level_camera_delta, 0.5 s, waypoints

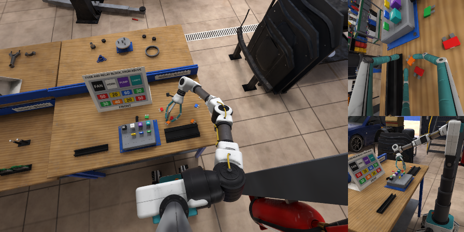R -44 1092 461, -42 64 -64, 35 77 54, 46, tips 0 -29 199, 26 15 199, -26 15 200. Base. Camera 1134, 0 91 41, 100 0 0

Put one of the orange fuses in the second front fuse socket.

R494526490500498500488t500508500i493496500m507496500 B500500500
